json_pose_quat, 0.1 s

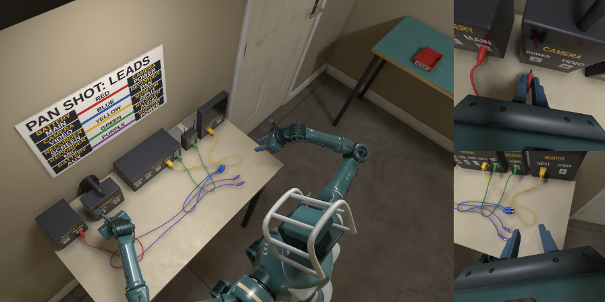R 434 -304 159, 56 26 -79, 43 -90 0, 38. L 653 353 51, 61 -1 -79, -1 -100 0, 11. Base. Camera 89 465 1316, 30 -46 -83, -74 -67 10
{"right": {"position": [0.434, -0.304, 0.159], "rotation": [0.071, -0.922, -0.210, -0.317], "gripper": 0.038}, "left": {"position": [0.653, 0.353, 0.051], "rotation": [0.003, 0.946, -0.003, 0.323], "gripper": 0.011}, "base": [0.000, 0.000, 0.000]}

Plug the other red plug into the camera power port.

{"left": {"position": [0.663, 0.351, 0.051], "rotation": [0.002, 0.946, -0.002, 0.325], "gripper": 0.000}}
